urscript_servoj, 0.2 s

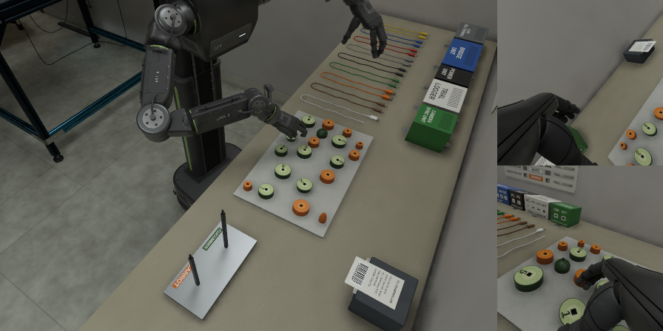R joints 45 46 -65 119 47 -52 59, 455 -39 52, -15 45 -88, 95 32 1, 60, tips 13 3 105, 20 75 106, 5 76 105, -8 34 56, -18 32 50. L joints 132 26 -113 93 94 -69 65, 565 70 352, 0 0 -100, -100 0 0, 81, tips 13 10 103, 18 -89 104, 3 -90 105, -11 -90 102, -24 -88 86. Torso joints 732. Base. Camera 951 -752 828, -47 47 -75, 71 70 0
servoj([0.7914, 0.8005, -1.1344, 2.0801, 0.8153, -0.9047, 1.0363]) # right
rq_move(66) # right
set_thumb([0.013, 0.003, 0.105]) # right
set_index([0.020, 0.075, 0.106]) # right
set_middle([0.005, 0.076, 0.105]) # right
set_ring([-0.008, 0.034, 0.056]) # right
set_little([-0.018, 0.032, 0.050]) # right
servoj([2.3077, 0.4459, -1.9746, 1.6156, 1.6402, -1.2050, 1.1406]) # left
rq_move(0) # left
set_thumb([0.013, 0.010, 0.103]) # left
set_index([0.018, -0.089, 0.104]) # left
set_middle([0.003, -0.090, 0.105]) # left
set_ring([-0.011, -0.090, 0.102]) # left
set_little([-0.024, -0.088, 0.086]) # left
set_torso([0.732])
set_base([0.000, 0.000, 0.0000])

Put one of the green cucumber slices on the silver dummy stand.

servoj([0.7471, 0.8114, -1.1342, 2.0873, 0.7370, -0.8503, 1.0426]) # right
rq_move(81) # right
set_thumb([0.013, 0.006, 0.105]) # right
set_index([0.020, 0.071, 0.106]) # right
set_middle([0.005, 0.071, 0.105]) # right
set_little([-0.018, 0.032, 0.049]) # right
set_base([0.000, 0.000, -0.0002])
